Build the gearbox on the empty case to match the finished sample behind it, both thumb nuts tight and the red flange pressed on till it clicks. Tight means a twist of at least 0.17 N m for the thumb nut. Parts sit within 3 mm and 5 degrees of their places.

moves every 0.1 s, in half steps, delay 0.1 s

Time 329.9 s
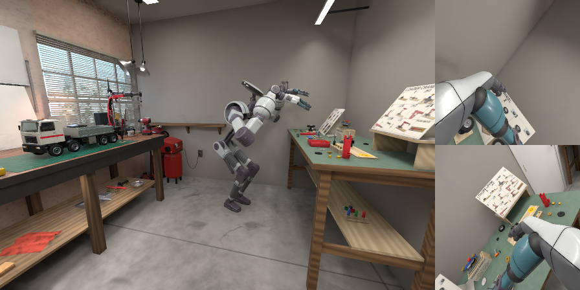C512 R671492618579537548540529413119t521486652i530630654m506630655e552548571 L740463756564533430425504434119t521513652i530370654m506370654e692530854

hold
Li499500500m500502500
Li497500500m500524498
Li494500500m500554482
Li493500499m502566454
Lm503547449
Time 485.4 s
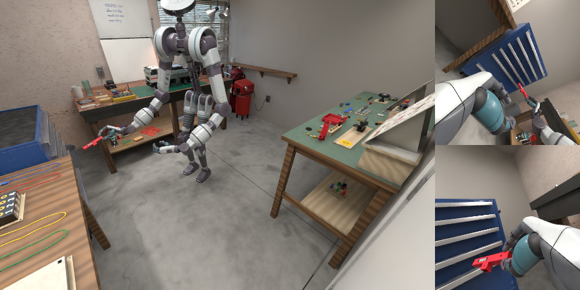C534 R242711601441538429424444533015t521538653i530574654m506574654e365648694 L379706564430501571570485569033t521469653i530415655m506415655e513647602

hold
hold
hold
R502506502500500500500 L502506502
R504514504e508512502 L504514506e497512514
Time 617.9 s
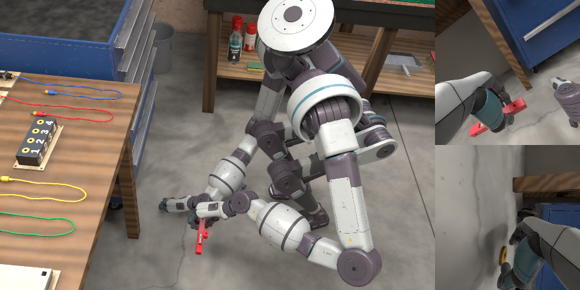C546 R470930564478560577404499473030t524523635i524593637m509554593e570848614 L504866489483599501598517496016t521461653i531425654m506423654e627798413

R500486497486500496500
R498490504477500493500
R499494506467498491500
R498494510461498490500e511494565
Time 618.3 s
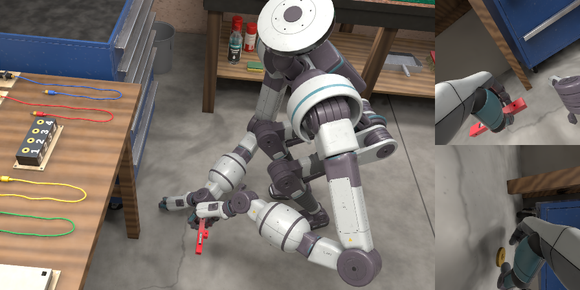C546 R470928563480570569404500473030t524523635i524593637m509554593e572848617 L504866489483599501598517496016t521461653i531425654m506423654e627798413

R498494510460500491500e501492571
R497496512460500491500e503492567
R499498511460500488500e509492559
R499498511460500488500
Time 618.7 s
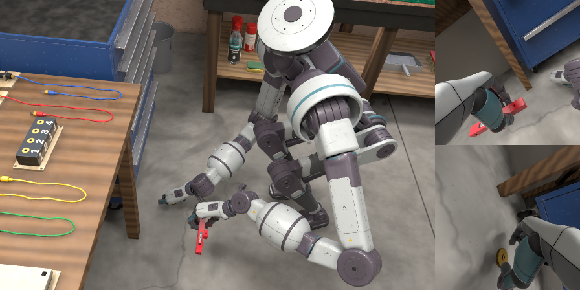C546 R470928564485587547404498472030t524523635i524593637m509554593e574847630 L504866489483599501598517496016t521461653i531425654m506423654e627798413

R496500511458500490500
R497500512460500491500
R497500512460500491500
R497502512460498488500 Lt504473491m500511495
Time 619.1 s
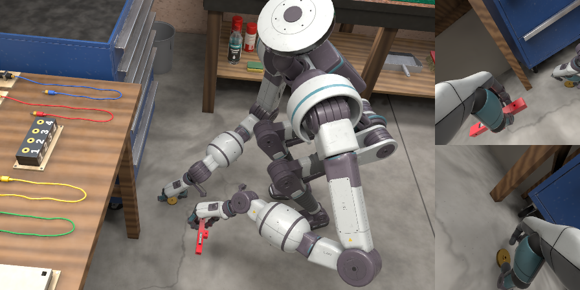C546 R469928565491597521404497473030t524523635i524593637m509554593e576845641 L504866489483599501598517496016t521461653i531425654m506423654e627798413

R496500514461498490500
R496500508475500494500
hold
hold
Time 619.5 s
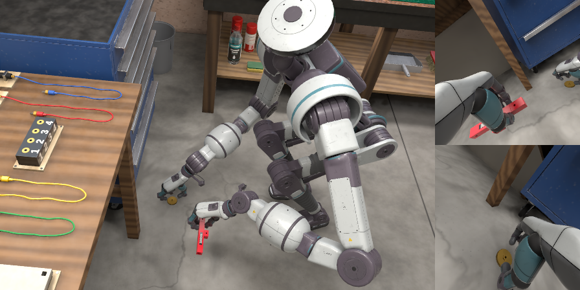C546 R469928566496600500404496473030t524523635i524593637m509554593e576842651 L504866489483599501598517496016t522461653i531425654m505424653e627798413

R500500503499500498500
hold
R500500500
Re495498504
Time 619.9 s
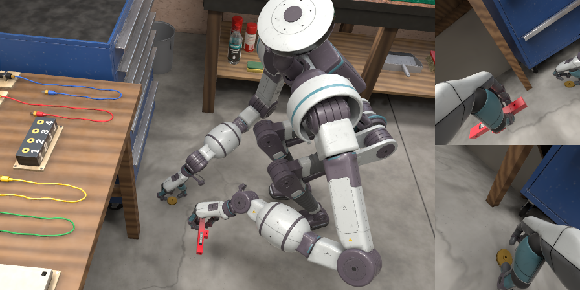C546 R469928566497600499404497473030t524523635i524593637m509554593e575842651 L504866489483599501598517496016t522461653i531425654m505424653e627798413

hold
R500504503t500500499i500500499
R499510506
R501514507t500501499i500499499
